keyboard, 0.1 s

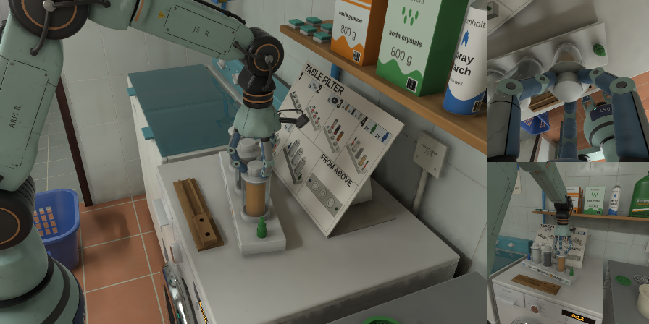R 27 490 749, 0 100 0, -61 0 -79, 36, tips 0 -26 147, 24 9 146, -21 17 146. Base. Camera 659, 0 54 84, 100 0 0

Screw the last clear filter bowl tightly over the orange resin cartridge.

> z18 thumb 0 -8 0 index 6 5 0 middle -8 1 0
